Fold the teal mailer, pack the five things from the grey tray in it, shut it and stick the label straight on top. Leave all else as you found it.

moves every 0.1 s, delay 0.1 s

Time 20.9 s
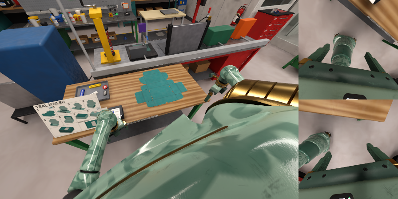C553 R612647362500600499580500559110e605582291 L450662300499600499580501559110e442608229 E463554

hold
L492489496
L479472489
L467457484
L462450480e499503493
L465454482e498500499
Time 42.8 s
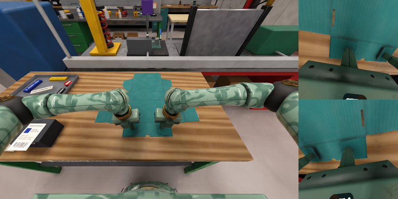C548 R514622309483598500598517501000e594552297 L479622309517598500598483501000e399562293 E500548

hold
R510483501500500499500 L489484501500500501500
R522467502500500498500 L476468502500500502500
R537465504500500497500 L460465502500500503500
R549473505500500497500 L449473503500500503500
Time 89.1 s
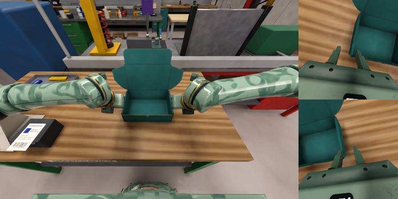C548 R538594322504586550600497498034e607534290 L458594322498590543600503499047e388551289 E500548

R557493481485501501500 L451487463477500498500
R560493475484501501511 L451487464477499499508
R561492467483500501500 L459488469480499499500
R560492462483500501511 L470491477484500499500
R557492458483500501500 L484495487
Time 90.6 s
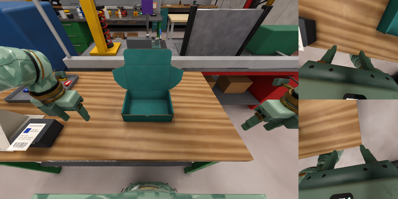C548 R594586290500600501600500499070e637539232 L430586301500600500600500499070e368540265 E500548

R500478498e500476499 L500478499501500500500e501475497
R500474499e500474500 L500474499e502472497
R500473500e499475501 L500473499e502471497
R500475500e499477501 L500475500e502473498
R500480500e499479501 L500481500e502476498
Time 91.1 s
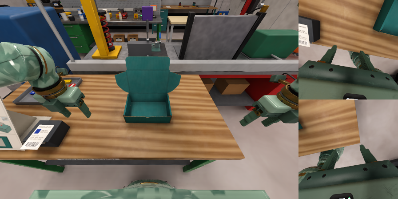C548 R594585294500600501600500499070e637539235 L430585305500600501600500499070e368539267 E500548

R500490500e500485501 L500490500e502484499
Re500495502
L500500501499500500500
hold
R500499500500500499500
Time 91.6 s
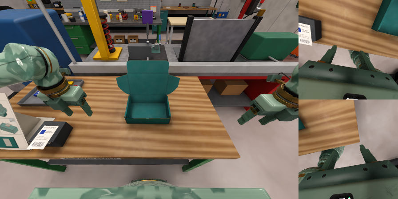C548 R594586296500600501600500499070e637538237 L430586307500600500600500499070e369537268 E500548

hold
B499501499
B498504495
B496508491
B495513486
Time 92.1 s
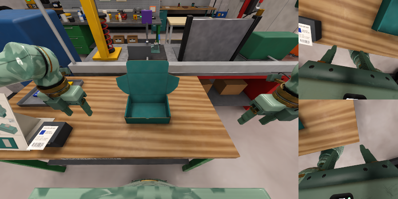C548 R594586296501600500600499499070e637538238 L430586307500600500600500499070e369537268 E500548

B493517481
R499499499 B491521476
L499500499 B489525472
B487528468
B486533464
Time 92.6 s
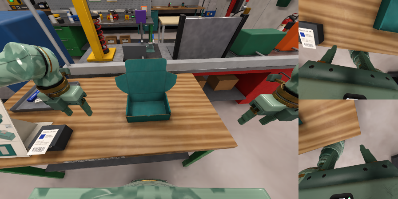C548 R594586296501600500600499499070e638538240 L429586307500600500600500499070e370537267 E500548

B485536461
B484539457
B483541454
B482543451
B481546449
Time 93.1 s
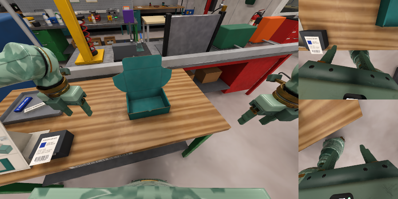C548 R594586296501600501600499499070e638538241 L429586307500600500600500499070e370537267 E500548

B480548447
B480549446
B480550444
B480551444
B479551444
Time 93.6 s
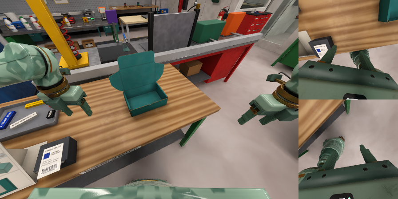C548 R594586296501600501600499499070e639538241 L430586307500600500600500499070e370537267 E500548

B479551444
B480550445
B481548447
B481547448
B481546449
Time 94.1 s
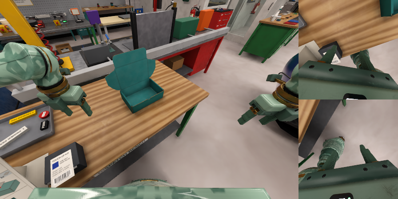C548 R594586296501600501600499499070e639538241 L429586307500600500600500499070e370537266 E500548

B482543452
B483541454
B484538458
B485535461
B487531465
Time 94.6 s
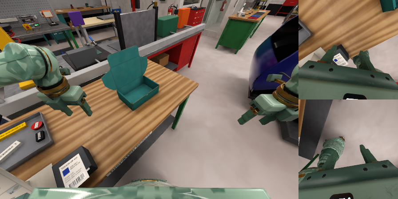C548 R594586296501600501600499499070e638538240 L430586307500600500600500499070e370537267 E500548

B488527469
B489524473
B491520478
B493516482
B495512487
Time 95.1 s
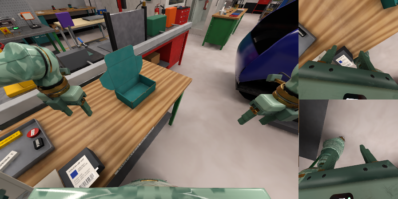C548 R594586296501600501600499499070e638538239 L430586307500600500600500499070e370537268 E500548

B497508492
hold
hold
hold
hold
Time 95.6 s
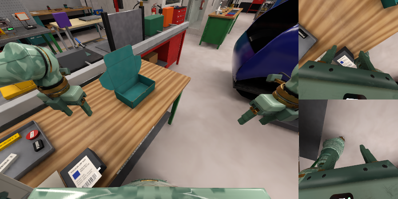C548 R594586296501600500600499499070e637538237 L430586307500600500600500499070e369537268 E500548

hold
L475502497500496500500
L451504495500491500500
L433505493500488500500
L427506493500487500500
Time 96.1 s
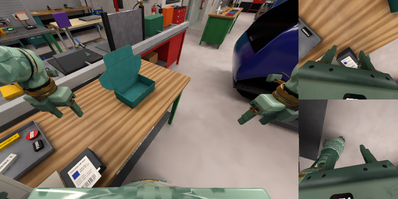C548 R594586296501600500600499499070e637538237 L416587305500600500600500507070e365538259 E500548

L425506493500487500500
L425506493500487500497
L424507492500487501500
L424507491500487501497
L425509487500486501500
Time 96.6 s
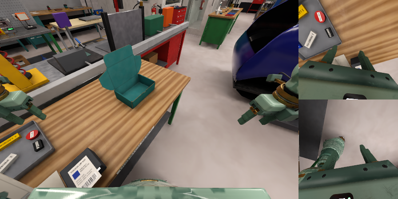C548 R594586296501600501600499499070e637538237 L378591302501600499596499529064e360538234 E500548

L426512482501486501500e500502475
L430516474501487501500
L434520468501487501496
L440523461500486501500
L445525455500486501500e504504476
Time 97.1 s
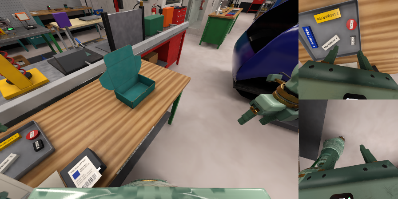C548 R594586296501600501600499499070e637538237 L342599289501600500586499551060e360538221 E500548

L451528449500486501500
L456530445500487501500
L459532443500487501500
L461531445500488501503e504508486
L468525453500491501500
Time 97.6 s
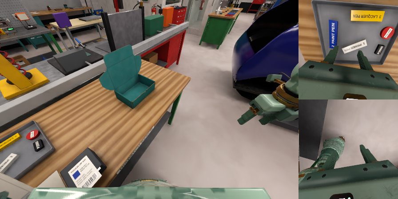C548 R594586296501600501600499499070e637538237 L318614262501600500571500570061e362539210 E500548

L476519464500496501495
L486510480
hold
hold
hold
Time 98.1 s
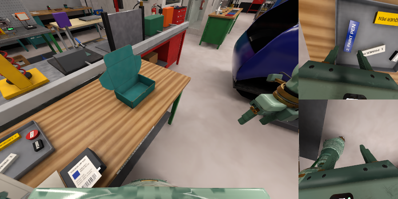C548 R594586296501600501600499499070e637538237 L309620249500600500567500574058e363542208 E500548

L500500500
hold
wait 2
L500512501501500500500
L499525503
L498534504
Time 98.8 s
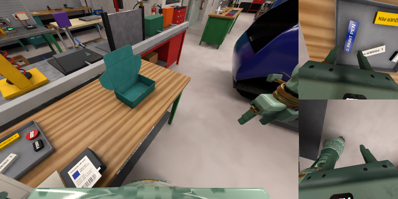C548 R594586296501600501600499499070e637538237 L309622249500600500567500574058e363542208 E500548

L499536504
L499531502e498510516
L499521501e499509511
L500511500
hold
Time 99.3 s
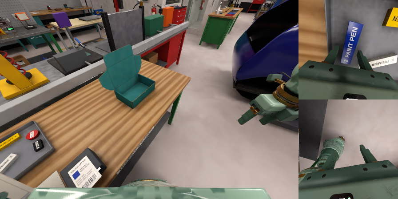C548 R594586296501600501600499499070e637538237 L309638251500600500568499574058e361547217 E500548

L500500500
L500500500500500500469
L500500500
hold
hold
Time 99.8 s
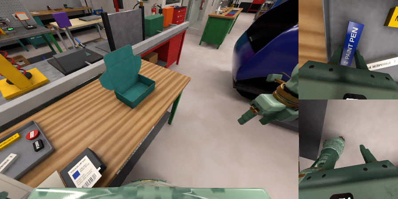C548 R594586296501600500600499499070e637538237 L309639251500600500567500574040e361548217 E500548

hold
hold
L501477500
L504453501
L514441506
L528443515
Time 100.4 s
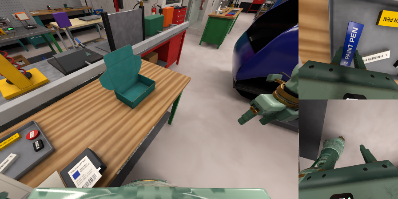C548 R594586296501600500600499499070e637538237 L310627251500600501567500574033e362545212 E500548

L543461526e506486481
L556479535500499499500e504491489
L563492539e500493500
L564495538500499499500e498494506
L565496539500499499500e495496514
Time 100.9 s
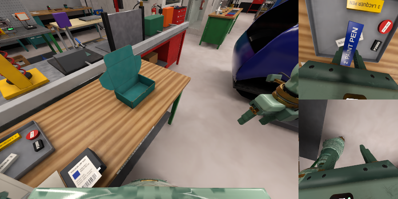C548 R594586296501600500600499499070e637538237 L335613267499600501567500575033e365538203 E500548

L566496539e493498521
L565496539500499499500e492500527
L564497537500499499500
L564497538500499499500
L565496539500499499500
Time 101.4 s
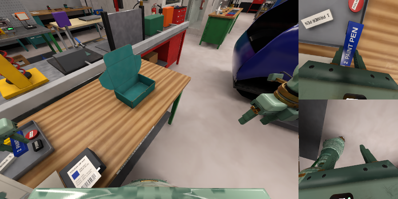C548 R594585296501600501600499499070e637538237 L368610286499600501565500576033e361536214 E500548

L563496538500499499500
L564496538500499499500
L563496538500499499500e506511564
L563496537500499500500e512508566
L563495538501499500500e519506567
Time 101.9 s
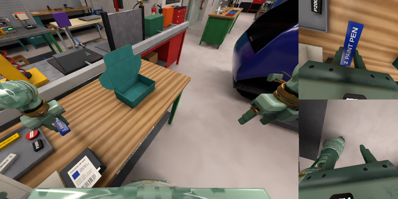C548 R594586296501600500600499499070e637538237 L401609306500600500563500577033e361542244 E500548

L563496538501499500500e526505567
L562497540500499499500
L559498542500499499500
L555500547501498500500
L551502552
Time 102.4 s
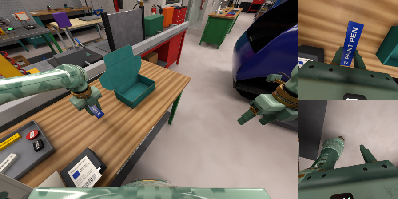C548 R594586296501600500600499499070e637538237 L433608327500600499562501579033e376544278 E500548

L544505557
L539508561501499499500
L534510563
L530510563
L524509554
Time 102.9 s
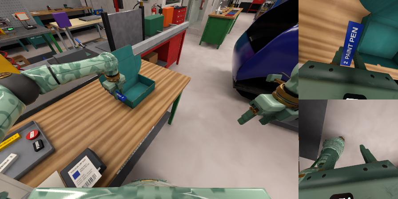C548 R594586296501600500600499499070e637538237 L455612358500600498560502580033e406548302 E500548

L518508542503500500500
L509504524
hold
L497500502
hold
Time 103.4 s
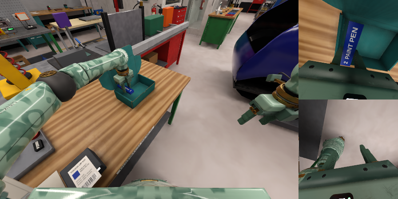C548 R594586296501600500600499499070e637538237 L462615372500600500560500580033e430551308 E500548

hold
hold
hold
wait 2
L502510501
L503521503501500499500
